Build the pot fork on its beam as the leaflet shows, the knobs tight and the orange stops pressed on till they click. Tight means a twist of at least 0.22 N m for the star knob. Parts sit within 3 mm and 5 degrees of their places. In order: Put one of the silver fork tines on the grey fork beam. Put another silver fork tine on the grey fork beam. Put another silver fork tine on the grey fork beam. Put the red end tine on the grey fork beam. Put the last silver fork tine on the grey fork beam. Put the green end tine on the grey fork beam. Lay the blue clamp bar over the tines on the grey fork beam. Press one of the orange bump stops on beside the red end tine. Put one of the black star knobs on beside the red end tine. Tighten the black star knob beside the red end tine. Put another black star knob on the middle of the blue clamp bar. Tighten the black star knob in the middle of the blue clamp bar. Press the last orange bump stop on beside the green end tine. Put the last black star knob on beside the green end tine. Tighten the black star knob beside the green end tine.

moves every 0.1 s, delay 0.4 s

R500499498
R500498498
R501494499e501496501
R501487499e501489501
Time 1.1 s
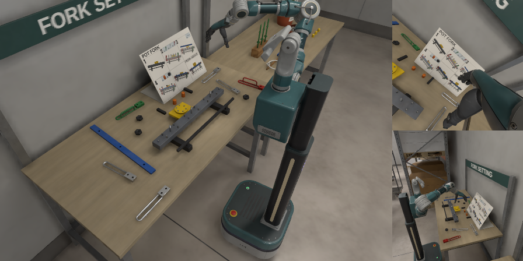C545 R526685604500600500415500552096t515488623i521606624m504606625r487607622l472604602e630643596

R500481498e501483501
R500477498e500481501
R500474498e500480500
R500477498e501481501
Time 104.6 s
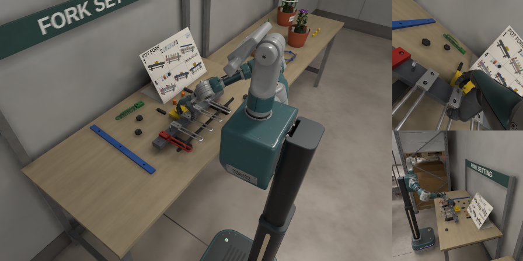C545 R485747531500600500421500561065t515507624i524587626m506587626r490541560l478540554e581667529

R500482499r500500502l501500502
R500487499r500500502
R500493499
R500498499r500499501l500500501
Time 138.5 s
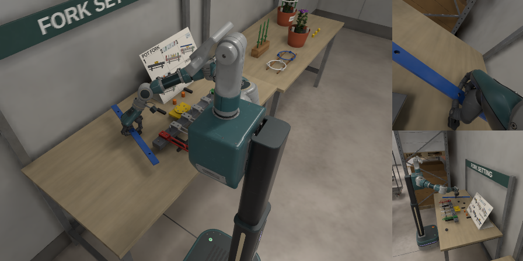C545 R424748503500600501416501446015t517526607i517566608m506545563r490543555l478542551e519672529

R555477528500524499500
R554476528500524499500
R554477529500525499500
R554481529500526500500
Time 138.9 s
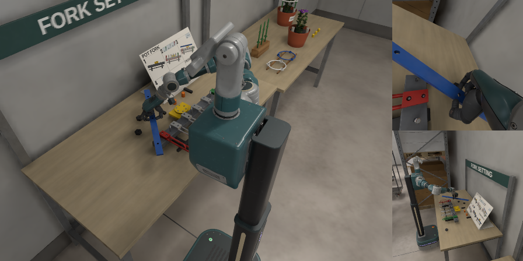C545 R447738516499600500402499479015t517526607i517566608m506545563r490543555l478542551e548663532

R550491526500526500500
R544501523500526499500
R530514516500523499500
R518524509500519499500
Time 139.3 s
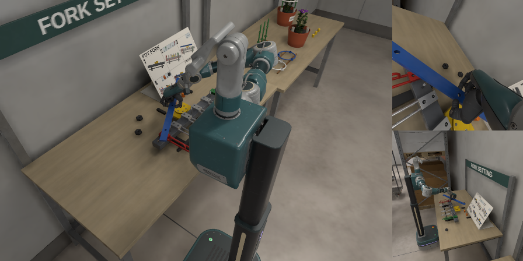C545 R471729528500600500401500515015t517526607i517566608m506545563r490543555l478542551e574658525

R508525503500512500500
R502519500500505500500
R500509499
R500502498
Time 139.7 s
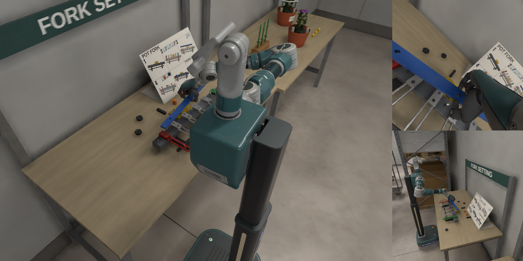C545 R489729538500600500413499550015t518526607i517566608m506545563r490543555l478542551e589656517

hold
hold
R500502498
R500506498500499500500
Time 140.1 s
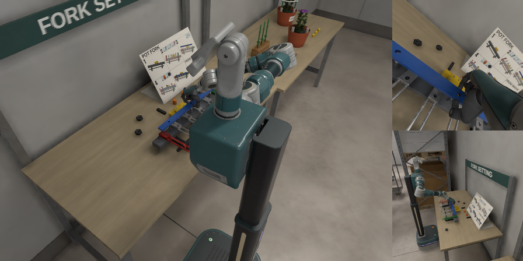C545 R491738540500600500419500559015t518526607i517566608m506545563r490543555l478542551e587656518

hold
hold
R500498498500500500500
hold
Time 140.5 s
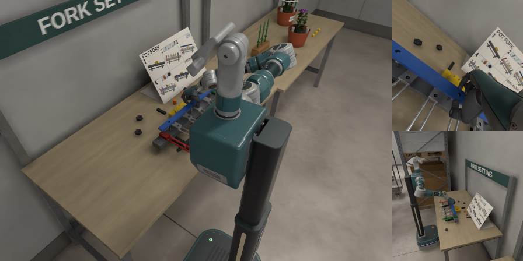C545 R491738540500600500419500559015t518526607i517566608m506545563r490543555l478542551e587656518

hold
R500499499
R500500499499500500500t499514494
R501502498
R500503498
R500504498
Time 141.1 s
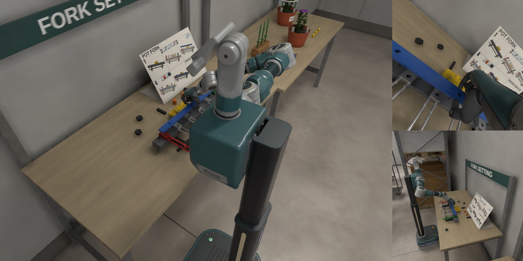C545 R491740539500600500419500558015t518526607i517566608m506545563r490543555l478542551e586657518

R500505498
hold
R500505498
hold
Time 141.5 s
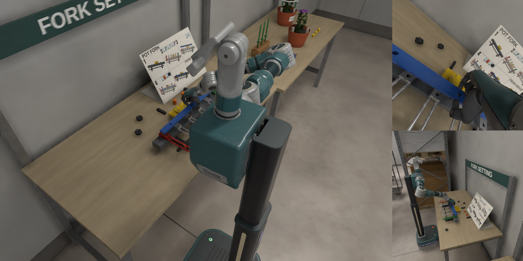C545 R491741539500600499419500558015t517526607i517566608m506545563r490543555l478542551e586657519

hold
R501504499500501499500
R502503499
hold
R500503499
hold
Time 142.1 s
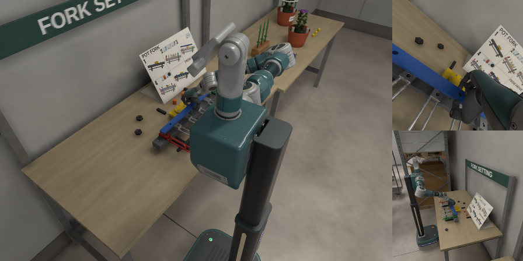C545 R491741539499600499419500559015t516526606i517567607m506545563r490543555l478542551e585657519

R499503499
R499503498
R499503497
R499503496
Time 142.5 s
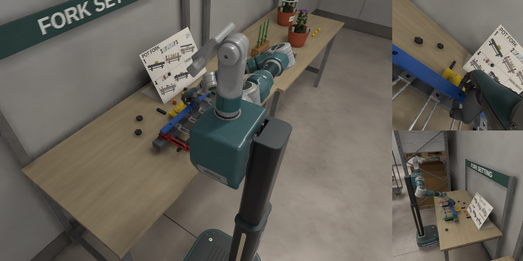C545 R491741539500600499419500559015t516526607i517567607m506545563r490543555l478542551e585657519

R500503495
hold
R502503496
R503503497
hold
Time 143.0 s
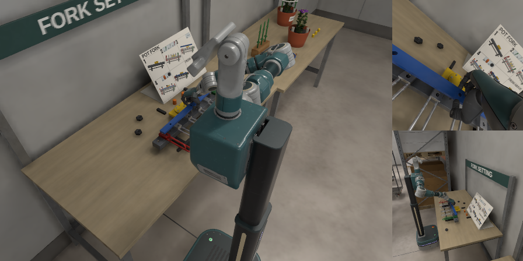C545 R491741539500600499420500559015t516526607i517567607m506545563r490543555l478542551e585657519

R503503499
hold
R503503500
R502503501
R501504500
R501504498
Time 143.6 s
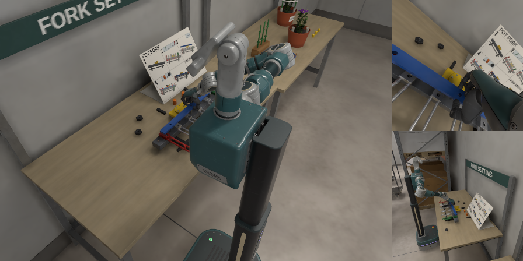C545 R491741539500600499419500559015t516526607i517567607m506545563r490543555l478542551e585657519

hold
R501504498
hold
hold
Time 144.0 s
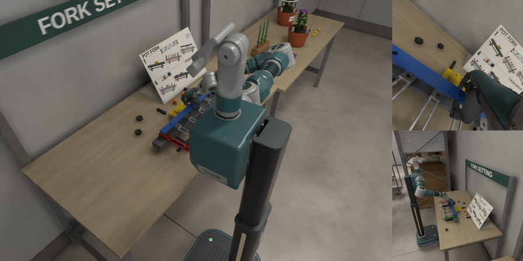C545 R491741539500600499419500559015t516526607i517567607m506545563r490543555l478542551e585657519

R501498498
R501492498
R500491498
hold
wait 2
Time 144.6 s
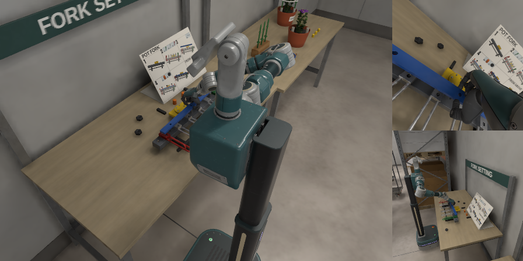C545 R491741539500600499419501559015t516526607i517567608m506545563r490543555l478542551e585657519

R500500499499503502500
R501501500498505503500
R501501500498504502500
hold
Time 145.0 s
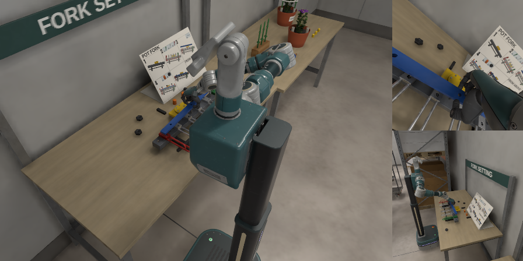C545 R491739539500600499419501559015t516526607i517566608m506545563r490543555l478542551e586656518

hold
hold
R500498497502500499500t503514494i503486493
R499499497503500498500
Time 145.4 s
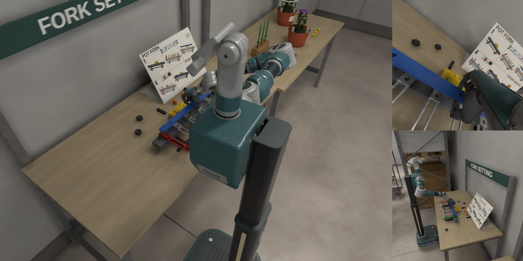C545 R491740539497600497422500563015t516526607i517566608m506545563r490543555l478542551e586656518

R499501497
R500504498
R501504499
R501504499
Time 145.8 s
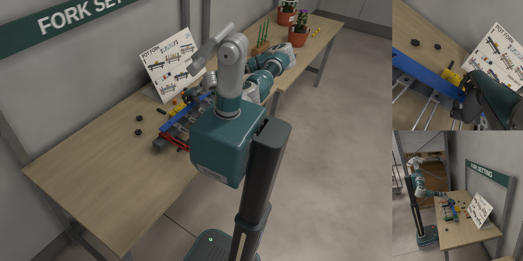C545 R491740539498600497422500563015t516526607i517566608m506545563r490543555l478542551e586656518

hold
hold
R502503500
R503502501500499499500
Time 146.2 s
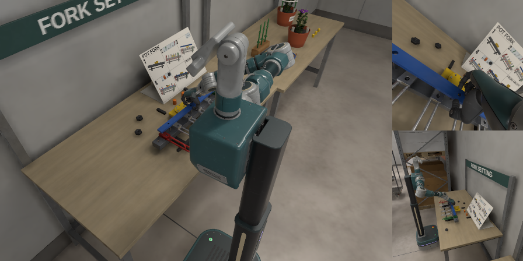C545 R491741539499600499422500563015t517526607i518566608m506545563r490543555l478542551e585657519

hold
R501502501
R500502500500500500500
R499502499
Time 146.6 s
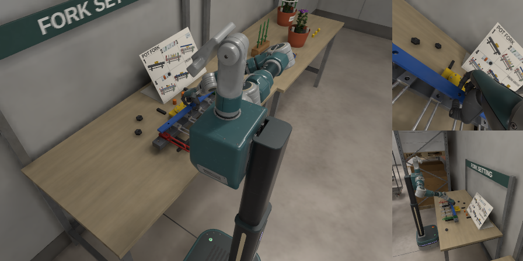C545 R491741539499600499422500563015t518526607i518566608m506545563r490543555l478542551e585657519

R499502498
R499502497
R500502496
R501502496
hold
R502502496
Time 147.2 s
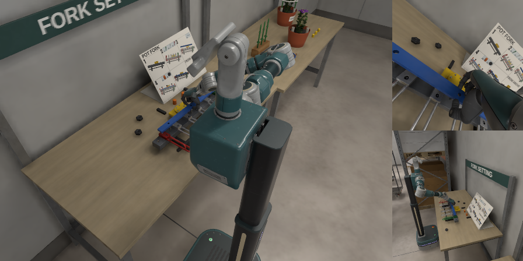C545 R491741540499600499422500562015t518526607i518566608m506545563r490543555l478542551e585657519

R503502497
R503502498
R503502499
R503502500
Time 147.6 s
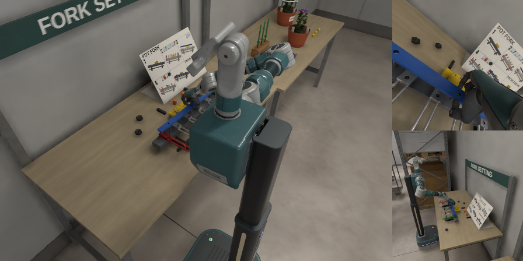C545 R491741539499600499422499562015t518526607i518567608m506545563r490543555l478542551e585657519

hold
R502502501
R501503500
R500504499
hold
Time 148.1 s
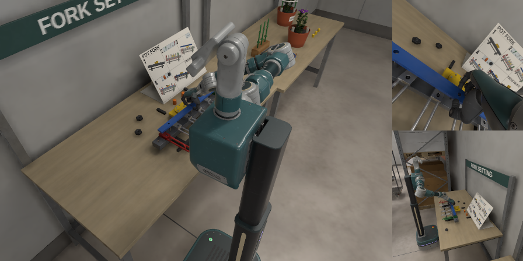C545 R491741539499600499421500562015t518526607i518567608m506545563r490543555l478542551e586657519

hold
hold
R500497498
R501491498
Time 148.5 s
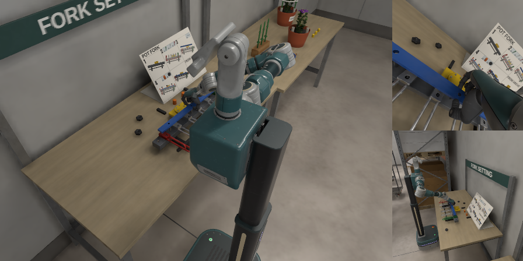C545 R491741539499600499422499562015t518526606i518567607m506545563r490543555l478542551e585657519

R500491499
hold
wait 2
R500499498500498500500
R500500499500497500500
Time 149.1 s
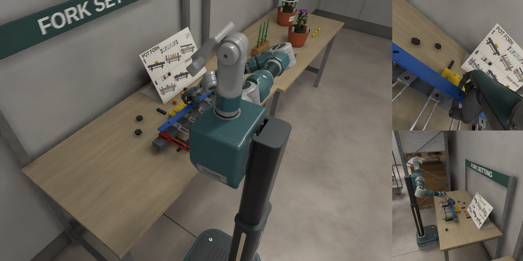C545 R491740539499600499422500562015t518526607i518566608m506545563r490543555l478542551e586656518

R500500499
hold
hold
hold
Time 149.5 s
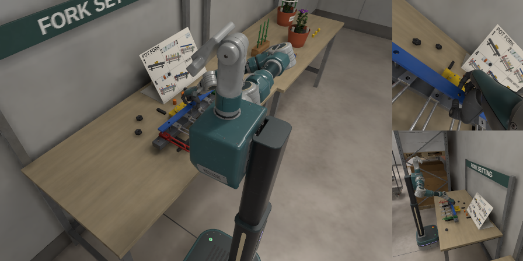C545 R491740539499600499421500561015t518526607i518566608m506545563r490543555l478542551e586656518

R501499499
R501501499
R501503499
R500504498
R500504498
R500503498
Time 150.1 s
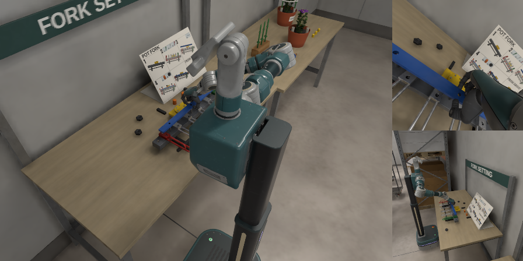C545 R491740539499600499420500560015t518526607i518566608m506545563r490543555l478542551e586656518

R500501498
hold
hold
R500504498
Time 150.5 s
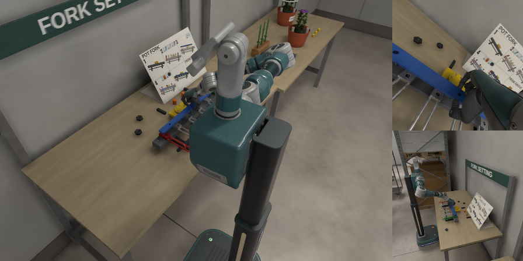C545 R491742539499600499420500560015t518526607i518566608m506545563r490543555l478542551e585657519

R500509498
R501511498
R501509499
hold
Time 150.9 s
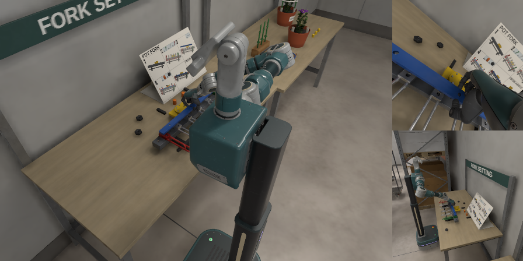C545 R491743539499600499420500560015t518526607i518566608m506545563r490543555l478542551e585657519

R500500498
hold
hold
R500500498t500507497i500493497
